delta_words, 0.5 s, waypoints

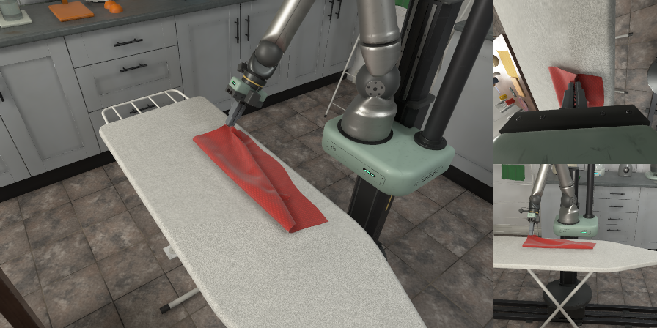R -42 562 880, -48 83 -27, 73 55 40, 2. Base. Camera 1491, 0 64 77, 100 -1 0

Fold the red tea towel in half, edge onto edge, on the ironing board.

R right 8 down 29 away 6 tipnear 2 tipleft 3 open 1 B500500500
